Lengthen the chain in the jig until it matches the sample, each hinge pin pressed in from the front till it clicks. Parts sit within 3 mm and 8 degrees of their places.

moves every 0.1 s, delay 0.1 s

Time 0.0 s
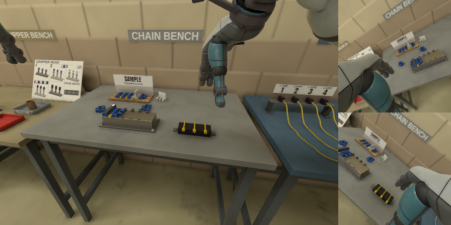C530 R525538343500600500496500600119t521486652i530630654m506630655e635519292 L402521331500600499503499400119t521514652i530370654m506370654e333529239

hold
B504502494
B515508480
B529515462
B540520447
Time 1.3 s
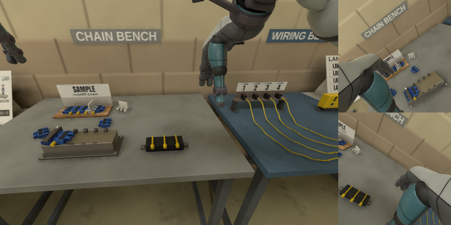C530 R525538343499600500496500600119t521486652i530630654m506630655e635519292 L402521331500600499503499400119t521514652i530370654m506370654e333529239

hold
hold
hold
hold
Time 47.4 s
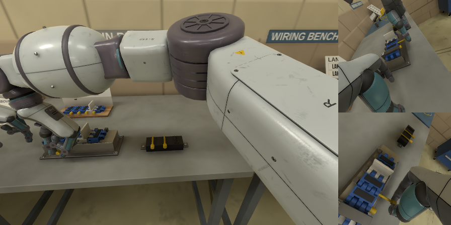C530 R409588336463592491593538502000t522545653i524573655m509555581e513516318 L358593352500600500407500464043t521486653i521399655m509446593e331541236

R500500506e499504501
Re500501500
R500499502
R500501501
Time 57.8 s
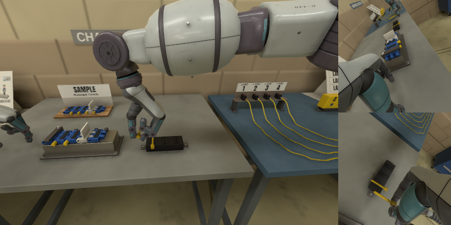C530 R471577343463592490593537503001t521542653i524571655m509555586e576504319 L358593352500600500407500464043t521486653i521399655m509446593e331541236

R446499484499501500500i501495498m500500497e449496504
R446499484t501505499e446487498
R445500484500501501500m500501498e445480492
R445503484500502501500m500501498e444477487
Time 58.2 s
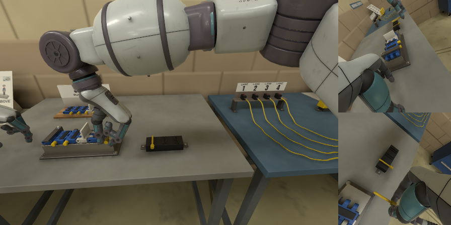C530 R447577335464593490593537502000t522542653i525571655m509555583e553502320 L358593352499600500407499464043t521486653i521399655m509446593e331541236

R447508485e444483486
R452517487499501501500e448492488
R459525491e455501491
R472524501e471513499
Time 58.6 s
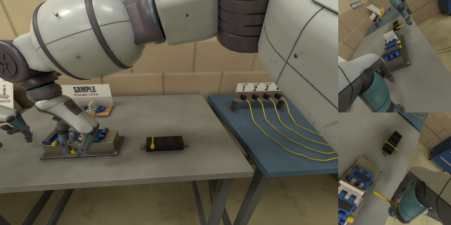C530 R426582329463592489593537500001t522542653i525571655m509556581e529495315 L358593352500600500407500464043t521486653i521399655m509446593e331541236

R485518508e485523507
R495510509e497517507
Re500506503
Rt501503500i500497500m500499501
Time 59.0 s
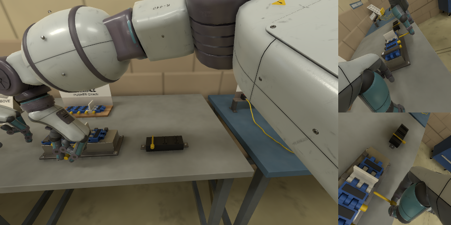C530 R419589331463592489593537499001t522542653i525571655m509556581e520501315 L358593352500600500407500464043t521486653i521399655m509446593e331541236

Rm500499502
Rm500499503
R500500501500501500500
R500500501500500500500
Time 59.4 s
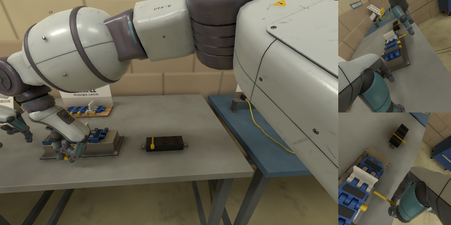C530 R420589331463592489593538499001t522542653i524571655m509554584e521501316 L358593352500600500407500464043t521486653i521399655m509446593e331541236

R500499501499498500500e502508504
R500499502498496500500e503515507
R501500503498496500500
Re502511505
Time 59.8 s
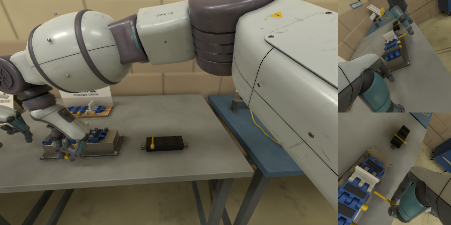C530 R420588332463592486593537502001t522542653i524571655m509554584e521504317 L358593352500600500407500464043t521486653i521399655m509446593e331541236

hold
R500500500
hold
hold
R500500499501499500500
